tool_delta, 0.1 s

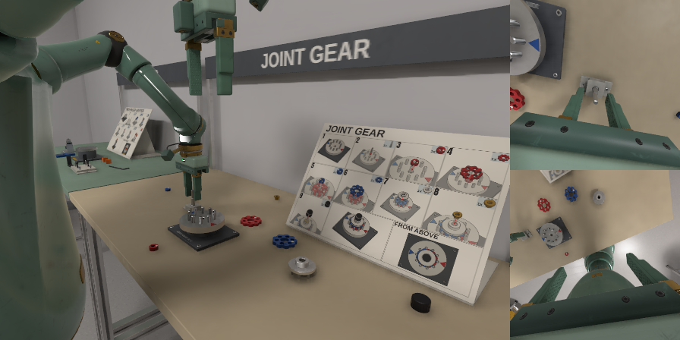R -73 -13 479, 0 100 0, 50 0 -86, 110. L -185 285 841, 0 100 0, -66 0 75, 40. Base. Camera 338, 0 24 97, 100 0 0

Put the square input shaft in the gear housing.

L500500512500500500500 B500500500
